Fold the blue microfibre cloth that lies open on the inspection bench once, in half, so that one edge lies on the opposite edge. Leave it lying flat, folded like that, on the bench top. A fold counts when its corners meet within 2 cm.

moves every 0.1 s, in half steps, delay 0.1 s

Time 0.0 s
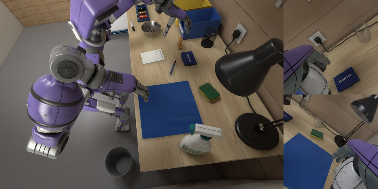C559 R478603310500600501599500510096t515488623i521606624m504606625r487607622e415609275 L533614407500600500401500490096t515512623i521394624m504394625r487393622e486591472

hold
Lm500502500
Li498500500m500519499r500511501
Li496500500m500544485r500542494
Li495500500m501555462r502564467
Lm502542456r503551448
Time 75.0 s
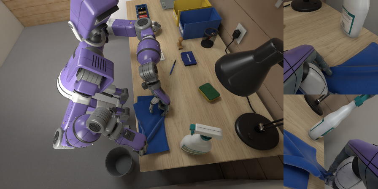C559 R484652272512593465596479479000t515541623i516555625m507545563r490543556e396656288 L504664320467584456406475524027t515483624i515424625m507457575r490460566e492616422

R498498493e490490500
R498498493e490490500
hold
hold
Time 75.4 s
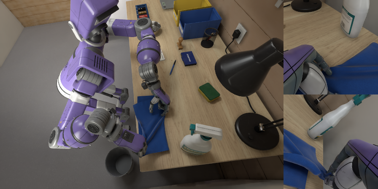C559 R484651271513593465596479479000t515541623i516555625m507545563r490543556e394654288 L504664320467584456406475524028t515483624i515424626m507457575r490460566e492616422

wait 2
R498500496 Li499493500
R498500493e492492501
R496500492e486488502
R496498492e487486500
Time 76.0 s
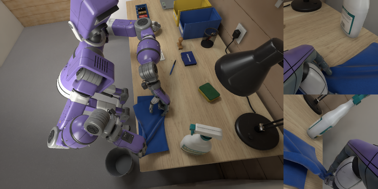C559 R483651270513593465596479479000t515541623i517555625m507545563r490543556e393653288 L504664320467584456406475524028t515483624i515424626m507457575r490460566e492616422

R498498493e490488500
R498500493e492492501
R498500493e492492501
Re492494501
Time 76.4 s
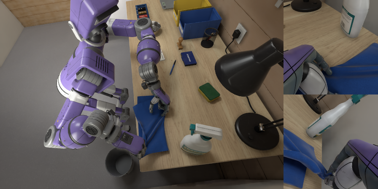C559 R483651269513593465596479479000t515541623i517555625m507545563r490543556e391650288 L504664320467584456406475524028t515483624i515424625m507457575r490460566e492616422

R499500494
hold
R500500497
hold
Li498494500
hold
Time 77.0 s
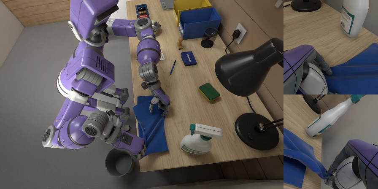C559 R483651269513593465596479479000t515541623i517555625m507545563r490543556e390649288 L504664319467584456406475524028t515483624i515424625m507457575r490460566e492616422

R499500494e496492499
R496498492e489490501
R496498492e489488501
R496498492e489486501 Li497493500
R496498492e490482500
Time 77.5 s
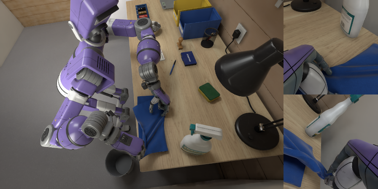C559 R482651268513593465596479479000t515541623i517555625m507545563r490543556e389648289 L504664319467584456406475524028t515483624i515424625m507457575r490460566e492616422

R496498492500498500500e489486501 Le498496496
R497498490e488488503
R496498489500500500500e490488503
Re492490501 Li498494500
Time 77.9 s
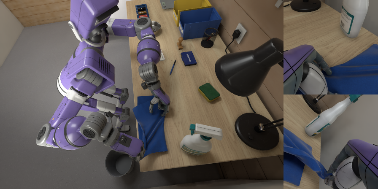C559 R481650267513593466596479480000t515541623i517555625m507545563r490543556e386645289 L504664319467584456406475524028t515483624i515423625m507457575r490460566e492615422

hold
hold
Li497494500
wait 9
Li497494501
hold
hold
Li497494500
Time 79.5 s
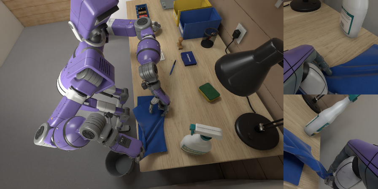C559 R481650267513593466596479480000t515541623i517555625m507545563r490543556e386643289 L504664319467583456406475525028t515483624i515424626m507457575r490460566e492615422

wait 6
Li497493499
hold
hold
hold
L502512504i497494500
R497500495
R496498492e493492502
R497498490e489484501 L500512503
R497498490e489480501 Li497494501
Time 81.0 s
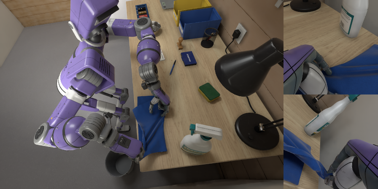C559 R481650266513593466596479480000t515541623i517555625m507545563r490543556e385643289 L504664319467583456406475525028t515483624i515424625m507457575r490460566e492616422

R495498491e488482503
R494496488e490482503
R494498488e490486503
Re493490502
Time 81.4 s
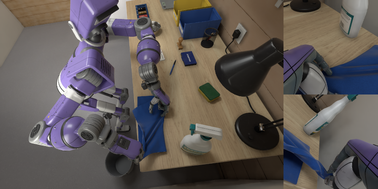C559 R480650265513593466596479480000t515541623i517555625m507545563r490543556e383639289 L504664319467583456406476525027t515483624i515425625m507457575r490460566e492616422

Li496492500
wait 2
Li495491500
hold
L502514504
R496498492e493494502 L503516505
R496498489e490484503
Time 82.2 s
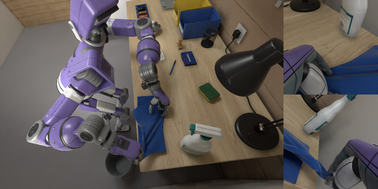C559 R480650265513593466596479480000t515541623i517555625m507545563r490543556e382638289 L504664319467583456406476525027t515483624i515425625m507457575r490460566e492616422

R494498488e486482504 Li495490500
R493498487e492482504
R493498487e488480506
R494498485e489478504
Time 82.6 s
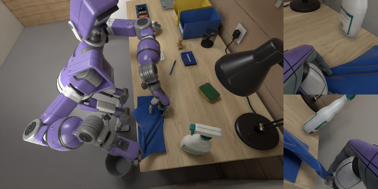C559 R480649264513593466596479480000t515541623i517555625m507545563r490543556e381635290 L504664319467583456406476525027t515483624i515425625m507457575r490460566e492616422

R494496485e489478504 Li495489499
Re492486504
R496496489
Li495488500
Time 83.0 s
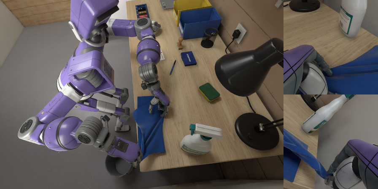C559 R479649263513593466596479480000t515541623i517555625m507545563r490543556e379631290 L503664319466583456406476525027t515483624i515425625m507457575r490460566e492616422

hold
hold
Li494487500
hold
hold
L505516507
Li494487500
hold
hold
Li494486500
hold
hold
Li494486499
hold
hold
Li494485499
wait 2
Li493485499
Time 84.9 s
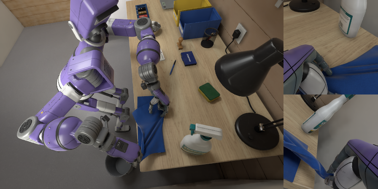C559 R479649263513593466596479480000t515541623i517555625m507545563r490543556e379630290 L503664319466583456406476526027t515483624i515424625m507457575r490460566e492616422

hold
L505516507
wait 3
Li493485499
R498500493 Li494485499
R503504502
R510506516
R517510526 L505514507i494485499
R522512533 L505512507
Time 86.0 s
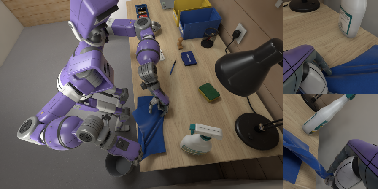C559 R480650265513593466596479480000t515541623i517555625m507545563r490543556e379630290 L503664319467583456406476526028t515483624i515424625m507457575r490460566e492616422

R524514537 L506508505i494485499
R525514540 L506506505
R523512539 L505504504i495487499
R519510530 L505504504i496489499
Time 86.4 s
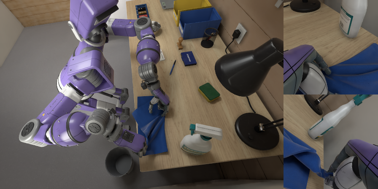C559 R484652272513593465596479479000t514541623i517555625m507545563r490543556e383630287 L503664319467583456406476525029t515483624i513420625m507457575r490460566e492615422

R512506520 L503504502i497492499
Li498494500
R502502501 Li498496500
Li499498500
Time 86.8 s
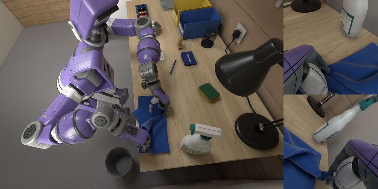C559 R487653277513593465596479479000t514541623i517555625m507545563r490543556e386630286 L504663319467584456406475524032t515483624i513416625m507457575r490460566e492615422

Li499500500
Li500501500
Li500502500
Li501502500
Li501503500
Li501504500
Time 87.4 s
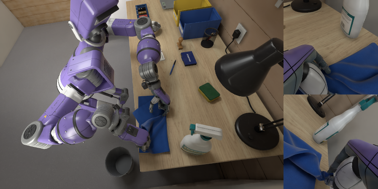C559 R487653277513593465596479479000t514541623i517555625m507545563r490543556e386630286 L504663320467584457406475524030t515483624i514419625m507457575r490460566e492615422

Li500504500
Li500504500
hold
hold
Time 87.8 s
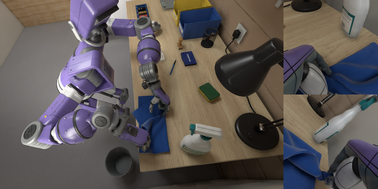C559 R487653277513593465596479479000t514541623i517555625m507545563r490543556e386630286 L504664320467584457406475524028t515483624i515423625m507457575r490460566e492615422

Li500501501
Lt500501500i500500501
L498488499
L497474500i500499500
L490462503498510496500t500502500i500497499
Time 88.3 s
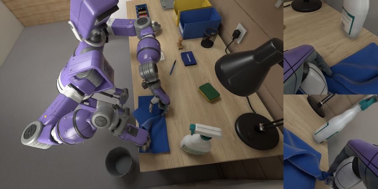C559 R487653277513593465596479479000t514541623i517555625m507545563r490543556e386630286 L504662320466584457406474524028t514484624i515424626m507457575r490460566e492615422

L481458508497520490500
L477456510497526488500
L473460509497526488500
L469480506496528486500
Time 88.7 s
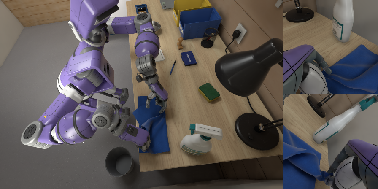C559 R487653277513593465596479479000t514541623i517555625m507545563r490543556e385630286 L500654321466585460409481537031t514485624i515421625m507457575r490460566e492611425

L464500507496530486500e505498519
L461512507496530486500e505502519
L459514506496532486500
L459516506496532486500
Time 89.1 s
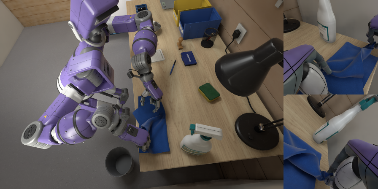C559 R487654277513593465596479479000t514541623i517555625m507545563r490543556e385630286 L492654323467588464417492555031t514485624i515421625m507457575r490460566e493610429

L461516507494530485500
L458516508494530485500
L459514506496530486500
L473510505497520490500
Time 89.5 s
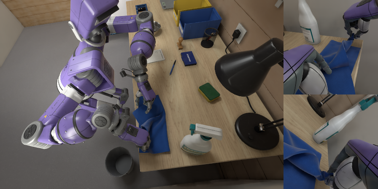C559 R487653277513593465596479479000t514541623i517555625m507545563r490543556e386630286 L484657324470590468431502572031t514485624i515421625m507457575r490460566e494613432

L490504503500508497500
hold
hold
L500518500
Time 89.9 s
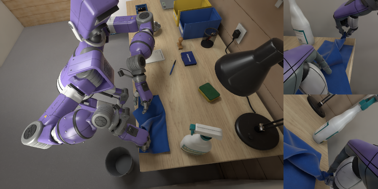C559 R487653277513593465596479479000t514541623i517555625m507545563r490543556e386630286 L482658325470590470436505576031t514485624i515421625m507457575r490460566e495614433

L500534500
R500500500 L498534499
L500524500
L500516500e502524501
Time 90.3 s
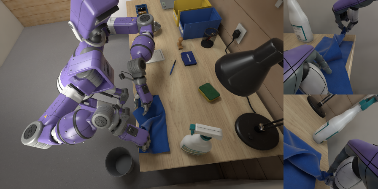C559 R487653277513593465596479479000t514541623i517555625m507545563r490543556e386630286 L482663324470590470436504577031t514485624i515421625m507457575r490460566e495617433

L501512498t500498500i500502500e500528497
L502506497t501494500i501505500m500500499e500520497
L504502495t500497500i500502500
L502502497t500497500i500502500
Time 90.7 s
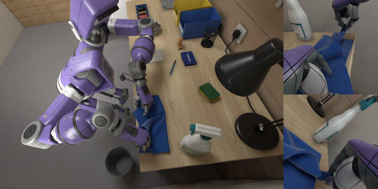C559 R487654277513593465596479479000t514541623i517555625m507545563r490543556e385630286 L482665324470590470436504576027t515482624i515424625m507457574r490460566e495621432

L504498495t501492499i501509499m500500498r500500498
L504500495t501485497i501515497m500500497r500500497
L504500495t502483496i502517496m500500497
L504500495t501486497i501513497m500500497r500500497
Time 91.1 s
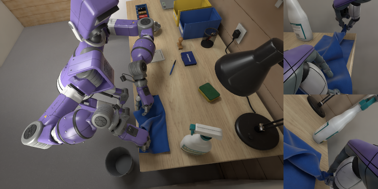C559 R487653277513593465596479479000t514541623i517555625m507545563r490543556e386630286 L483665323470590470436504576011t516472623i516435623m507457572r490460564e495622432

L504500495t501491498i501508498m500500497r500500497
L504500495t500494499i500505499m500500497
L504500495t500495499i501505499m500500497r500500497
L504498495t500494499i501506499m500500497
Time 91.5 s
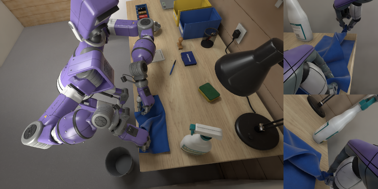C559 R487653277513593465596479479000t514541623i517555625m507545563r490543556e386630286 L484665322470590470436504576000t517462621i517443622m507457568r490460561e495622431

L504498495t500493499i501507499m500500497r500499497
L504500495i501508498m500500497
L504500495t500491497i501509497m500499498r500499498
L504500495t500490497i501510497r500499499
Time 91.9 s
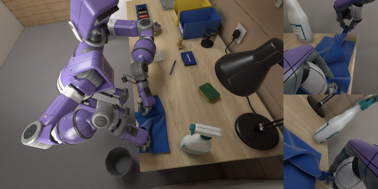C559 R487653277513593465596479479000t514541623i517555625m507545563r490543556e386630286 L485665321470590470436504576000t517462622i517444623m507457564r490459557e494622430

L504500495m500499499r500499499
Lm500499499r500499499
Lt501489496i502511496r500499499
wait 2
L500494500
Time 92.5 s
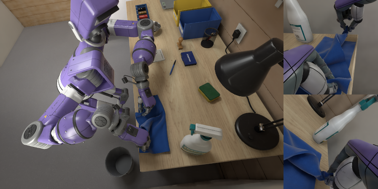C559 R487653277513593465596479479000t514541623i517555625m507545563r490543556e386630286 L485665321470590470436504576000t516462622i517444624m507455562r490457556e494622429

L500486500
L500480500
L500476500
L500474500
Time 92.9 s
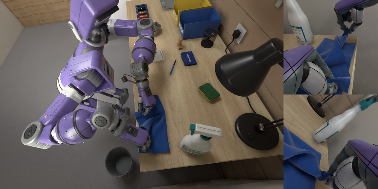C559 R487653277513593465596479479000t514541623i517555625m507545563r490543556e386630286 L485663321470590470436504576000t516462622i517444624m507455562r490457556e494621429

L500476500
L500484500
hold
hold
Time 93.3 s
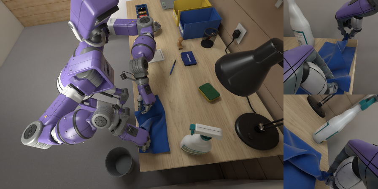C559 R487653277513593465596479479000t514541623i517555625m507545563r490543556e386630286 L485658321470590470436504576000t516462622i517444624m507455562r490457556e494618429

hold
R503494502 L505488509500510500500
R509488505 L511474521500520500500
R517482508 L520466533500528500500e506480535
